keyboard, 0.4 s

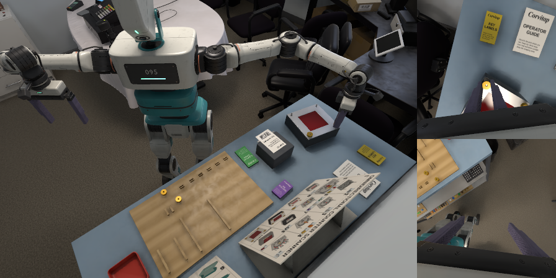R -579 624 626, 0 100 0, -100 0 9, 128. L 516 837 730, 0 100 0, -47 0 -88, 22. Base. Camera 930, -6 78 62, 100 7 0

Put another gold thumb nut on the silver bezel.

L> f3 s1 q10 z15
